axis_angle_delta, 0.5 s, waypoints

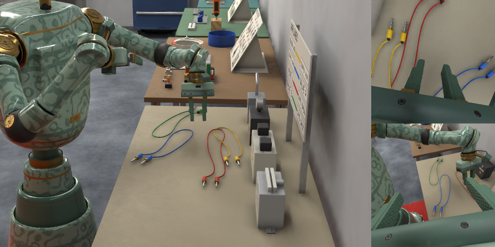R 429 -128 390, -14 90 -40, 97 21 13, 110. L 568 133 145, 18 -31 -93, -86 -50 0, 30. Base. Camera 1300 -1525 851, -39 84 -37, 91 43 0

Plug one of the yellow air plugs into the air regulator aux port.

right position: 0.0 0.0 0.0
left position: 0.0 0.1 -0.1
base: 4.6 1.4 -0.5
